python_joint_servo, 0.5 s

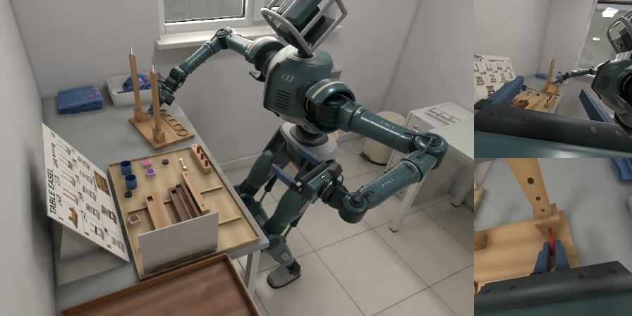R joints 73 85 -97 104 -113 23 -159, 500 -429 46, 69 14 -71, 20 -98 0, 10. L joints 86 114 -98 108 9 78 -104, 302 380 303, 34 -93 14, -94 -35 0, 110. Torso joints 355. Base. Camera 779 981 876, -37 -70 -61, -90 42 6
right.servo_j([1.275, 1.488, -1.698, 1.816, -1.976, 0.409, -2.778])
right.gripper.move(0.010)
left.servo_j([1.496, 1.995, -1.707, 1.878, 0.154, 1.367, -1.812])
left.gripper.move(0.110)
torso.move(0.355)
base.move(0.000, 0.000, 0.000)

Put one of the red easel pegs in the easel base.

right.servo_j([1.275, 1.469, -1.694, 1.798, -1.977, 0.410, -2.775])
right.gripper.move(0.000)
